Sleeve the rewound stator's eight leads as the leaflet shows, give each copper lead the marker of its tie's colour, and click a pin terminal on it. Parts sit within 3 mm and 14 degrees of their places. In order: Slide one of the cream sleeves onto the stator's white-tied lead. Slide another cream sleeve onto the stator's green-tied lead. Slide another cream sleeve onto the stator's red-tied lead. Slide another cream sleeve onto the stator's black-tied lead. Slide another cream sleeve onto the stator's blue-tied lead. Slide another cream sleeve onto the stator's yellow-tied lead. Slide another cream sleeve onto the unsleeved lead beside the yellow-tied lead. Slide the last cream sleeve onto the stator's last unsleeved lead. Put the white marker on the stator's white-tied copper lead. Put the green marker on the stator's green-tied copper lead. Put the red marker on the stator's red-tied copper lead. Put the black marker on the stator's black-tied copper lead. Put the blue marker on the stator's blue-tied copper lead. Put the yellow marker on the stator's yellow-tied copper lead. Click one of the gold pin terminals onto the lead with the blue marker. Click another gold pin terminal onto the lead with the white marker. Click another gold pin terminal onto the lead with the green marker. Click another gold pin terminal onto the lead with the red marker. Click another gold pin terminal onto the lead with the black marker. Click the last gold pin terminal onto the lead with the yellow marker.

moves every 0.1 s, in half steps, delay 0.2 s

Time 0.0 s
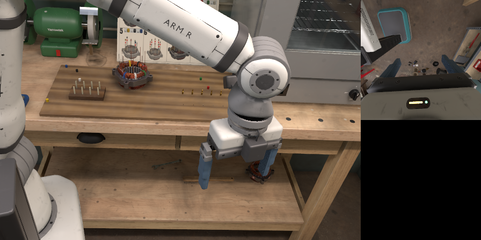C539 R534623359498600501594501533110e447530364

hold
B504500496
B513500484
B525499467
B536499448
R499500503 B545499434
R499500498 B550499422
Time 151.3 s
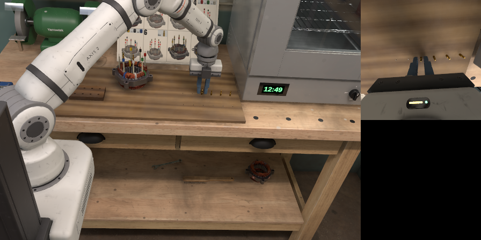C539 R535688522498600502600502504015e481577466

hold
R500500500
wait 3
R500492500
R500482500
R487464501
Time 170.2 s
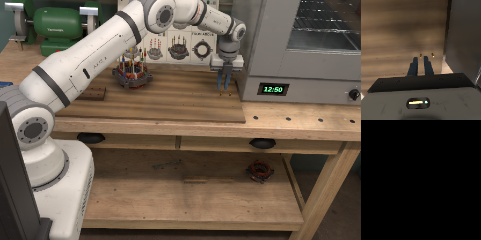C539 R553683523499600502600501504015e489587465

R500524500500500500485
R500516500
hold
hold
hold
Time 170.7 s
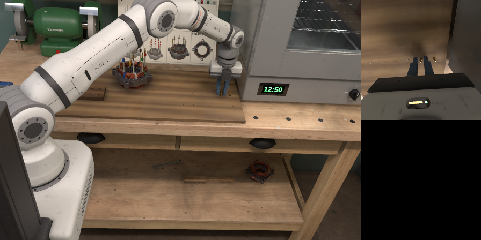C539 R553689523499600502600501504015e490591466

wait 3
R500496500
R500484500
R494468502500502500500
R471448507500506500500
R448436514500512500500
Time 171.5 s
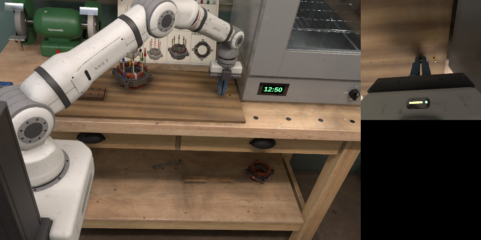C539 R553688523499600502600501504005e490590466

R424430522500518500500
R411436524498522501500
R403442526498522501500
R401446527500524500500
R400450528501524502500
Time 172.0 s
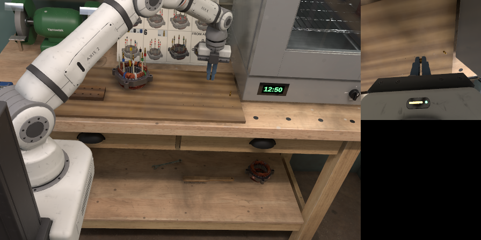C539 R539674527499600502600501492005e480576465

R397452528501524502500
R395456529499524503500
R395458529498526501500
R395460529498526501500
R395462529500526500500
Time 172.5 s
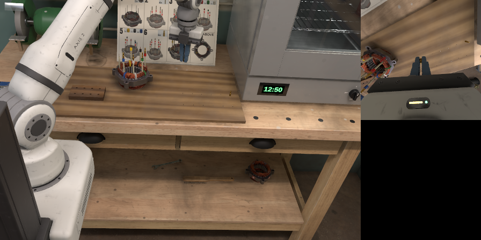C539 R513661535500600503596501471005e465562465

R393464530501526502500
R395470529501524502500
R407478526500522500500
R425490519500518500500
R454502513501512502500
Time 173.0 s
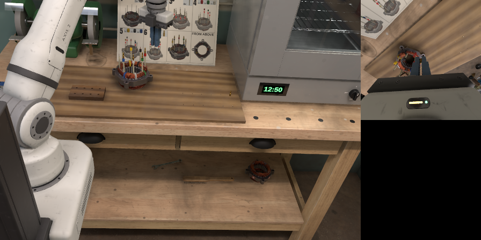C539 R486652542500600503587501450005e451555465

R478512507
R494514502
R497510499
hold
hold
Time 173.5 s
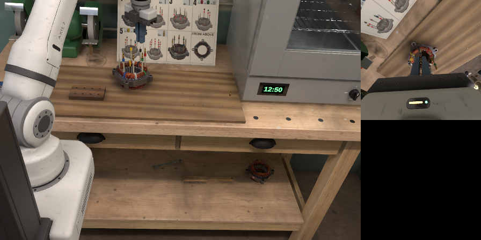C539 R475652546500600503582502443005e446554466

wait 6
R500504500
R500508500
R500510500
R500510500
R500510500
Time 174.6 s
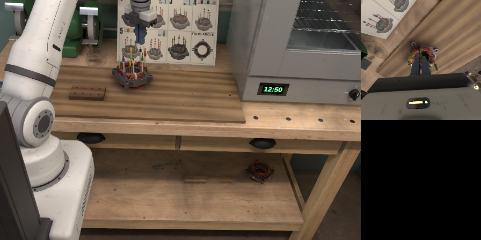C539 R475654546500600503582502443005e446554466

R500510500
R500508500
R500508500
R500510500
R500510500
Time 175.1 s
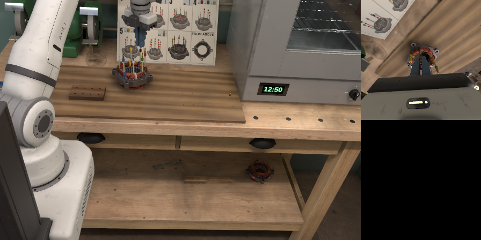C539 R475656546500600503582502443005e446555467

R500510500
R500508500
hold
hold
hold
